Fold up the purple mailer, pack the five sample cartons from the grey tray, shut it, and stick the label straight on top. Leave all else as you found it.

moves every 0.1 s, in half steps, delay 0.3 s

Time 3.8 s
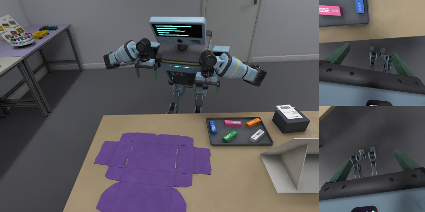C537 R472660539500600500406500533110e411640572 L557663487500600501406500533110e624642498

hold
R500496500 L500496500
R500484500e503490500 L500484500e500484503
R501470501e503474503 L501470501e500470506
R501460501e502460507 L500460503e502458507
R500452500e503454508 L500452500e500452506
R500444500499500501500e506448506 L500442500499500501500e497448506
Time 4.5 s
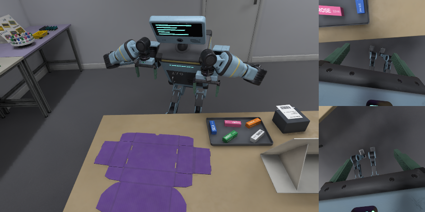C537 R472657539500600500406500533110e411639572 L557661487500600501406500533110e624640499

R500444500e506448506 L500444500e496450504
R500458500e503460506 L500458500e497460503
R500466500e502466504 L500466500e499464504
R500460500e502460507 L499460499e499458504
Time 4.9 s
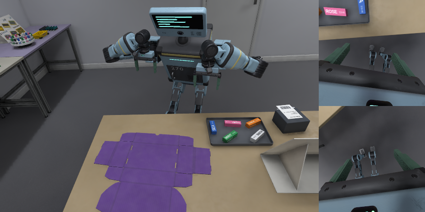C537 R472646540500600499406500533110e412629573 L557649487500600500406500533110e624630500

R500458500e502460507 L500458500e497456503
R500460500e503462506 L500460500e497458503
R500466500e502468504 L500466500e497464503
R500470500e502472504 L500470500e499468501
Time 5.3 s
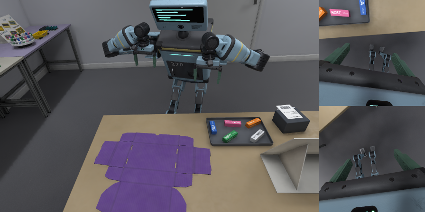C537 R472637540500600499406500533110e413619574 L557640487500600500406500533110e624621501

R500468500e502470504 L500470500e499466501
R500468500e502468504 L500468500e499466504
R499476499501500499500e500474506 L500476500501500499500e497472503
Re500482506 Le500480503
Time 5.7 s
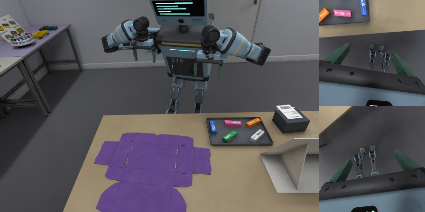C537 R472629540500600499406500533110e413612575 L557632487500600500406500533110e623613502

L500500497
hold
hold
hold
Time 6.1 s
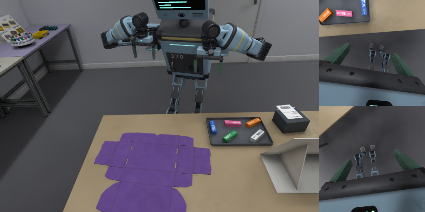C537 R472625539500600500406500533110e414606577 L557629487500600501406500533110e623607503

hold
L499500501
L497500503501498501500
L492502506504498504500
L486504509504496507500
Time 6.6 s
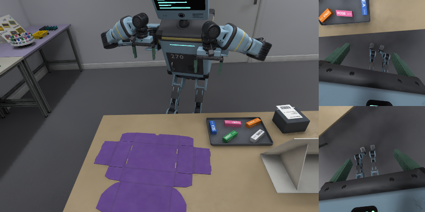C537 R472625540500600499406501533110e413606577 L557628487500600501406500533110e624607503

L482506513507492510500e504500501
L478506518510490512500e504500501
L471506522513488515500e503506500
L467508526516486518500e506510500
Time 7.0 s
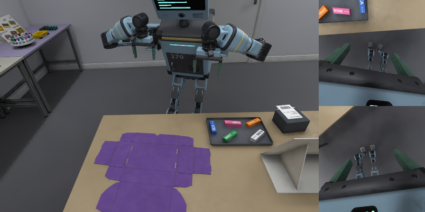C537 R472625539500600499406501533110e413606577 L555629488497600503405497531110e623608503

L463504531517484519500e507506501
L460502536522482521500e507508501
L457498539527478521500e507508501
L453494541533474520500e507508501
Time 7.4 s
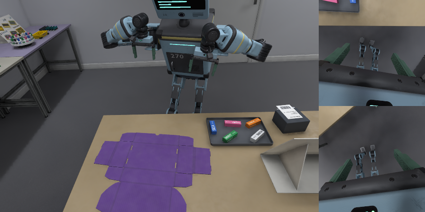C537 R472625539500600499406501533110e413605577 L549631493486598512404483521110e624608503

L452488545537472522500e511510503
L450482547542470523500e511510503
L449476548549466521500e511512503
L449466545554464518500e507514501
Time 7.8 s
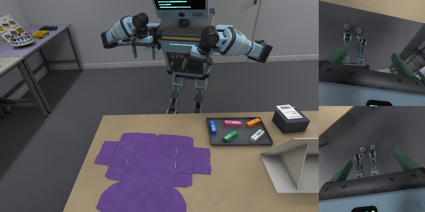C537 R472625540500600499406501533110e413605577 L539630502468591527406467499110e625610503

L450458541558464517500e511514503
L453452535565462515500e513512504
L457446525572460511500e513514504
L458440515577460509500e513516504
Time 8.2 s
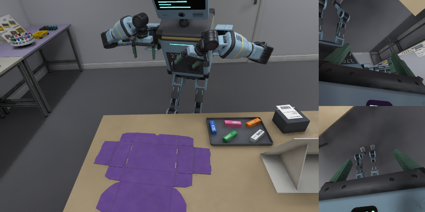C537 R472625540500600499406501533110e413605577 L528625512446571545417460462110e628612504

L460440504582460506500e513518504
L466438490588460503500e514512505
L470442474592462502500e514514505
L475450460596464500500
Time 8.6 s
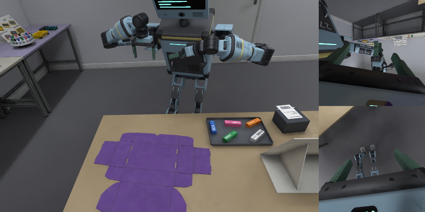C537 R472625540500600499406501533110e413605577 L518613518425538554437485424110e630615505

L479458447598464499500
L483470434599464497500
L487482427600466496500
L492494421599468497500
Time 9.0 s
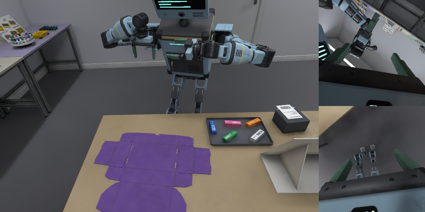C537 R472625540500600499406501533110e413605577 L511601512410501543462543418110e633618506

L496506417598466499500
L501518418595466499500
L507528423592466499500
L511538428588466501500
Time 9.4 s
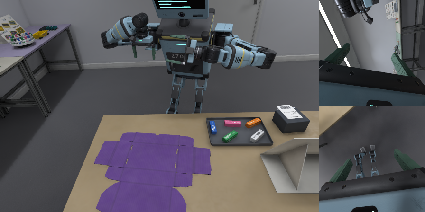C537 R472625540500600499406501533110e413605577 L508596496402483510480592465110e635621507

L515550435585466501500
L523560441582464501500e504496501
L528566450579462501500e504490501
L533572460575462499500e500496500
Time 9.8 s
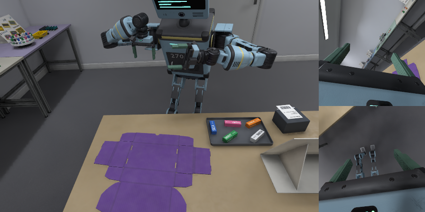C537 R472625540500600499406501533110e413605577 L509602479404489473481594530110e636621507

L537578469571462498500e500498500
L542580479568460498500e500498500
L545578490564460497500e504494501
L548576499558462494500e504494501
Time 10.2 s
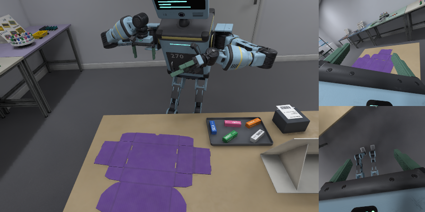C537 R472625540500600499406501533110e413605577 L515617468416513448465561572110e637620507

L551570504551462493500e497496500
L551566510546462492500e500498500
L549560516542462493500e496496499
L549556519538464492500e496496499
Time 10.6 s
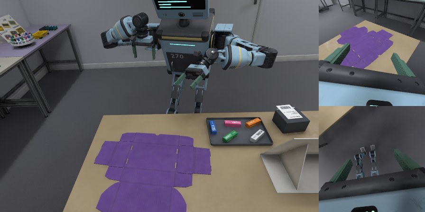C537 R472625539500600499406501533110e413605577 L525635466434543439443523578110e637620508

L546548521532468489500
L544542523529472489500
L542536523525474491500
L539530520521476490500
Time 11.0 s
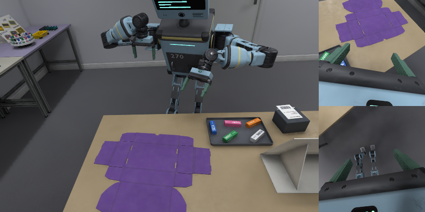C537 R472625540500600499406500533110e413605577 L536648469455567441422503563110e637619508

L534524519517478491500
L527518518515482493500
L523514514511486494500
L517510511508490494500
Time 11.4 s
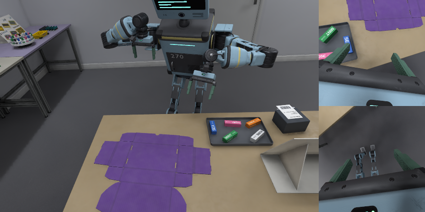C537 R472625540500600499406501533110e413605577 L546656474472580447411499546110e638620508

L513508510507492496500
hold
hold
L500500500
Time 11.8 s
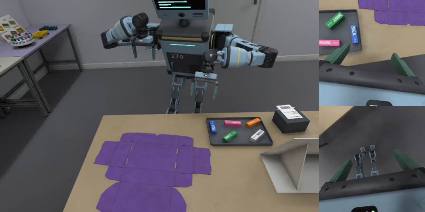C537 R472625540500600499406501533110e413605577 L551660477482586452406500535110e638620508

hold
R504500501501502499500
R511500503503502494500
R517502505503504491500
R521502507504508487500
R527500509507508484500e497502500
